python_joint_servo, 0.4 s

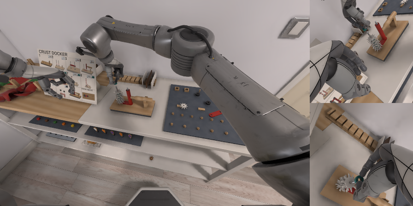R joints 105 5 -77 47 -100 87 -104, 631 218 178, -24 4 -97, 95 -22 -24, 4, tips 17 37 122, 19 65 123, 7 49 68, -11 47 60. L joints 117 107 -126 108 -55 43 145, 511 407 203, 0 0 -100, -78 62 0, 30, tips 15 -28 135, 26 -74 136, 7 -74 135, -11 -44 71. Torso joints 631. Base. Head 0 46. Camera 136 5 531, 70 0 -72, 0 -100 0
right.servo_j([1.835, 0.088, -1.337, 0.822, -1.750, 1.513, -1.815])
right.gripper.move(0.004)
right.move_thumb(0.017, 0.037, 0.122)
right.move_index(0.019, 0.065, 0.123)
right.move_middle(0.007, 0.049, 0.068)
right.move_ring(-0.011, 0.047, 0.060)
left.servo_j([2.042, 1.866, -2.201, 1.878, -0.965, 0.758, 2.536])
left.gripper.move(0.030)
left.move_thumb(0.015, -0.028, 0.135)
left.move_index(0.026, -0.074, 0.136)
left.move_middle(0.007, -0.074, 0.135)
left.move_ring(-0.011, -0.044, 0.071)
torso.move(0.631)
base.move(0.000, 0.000, 0.000)
head.move(0.002, 0.797)

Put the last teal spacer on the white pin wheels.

right.servo_j([1.826, 0.087, -1.343, 0.832, -1.757, 1.501, -1.805])
right.gripper.move(0.000)
right.move_thumb(0.017, 0.043, 0.120)
right.move_index(0.020, 0.061, 0.122)
left.servo_j([2.042, 1.867, -2.201, 1.878, -0.964, 0.759, 2.534])
head.move(0.003, 0.797)
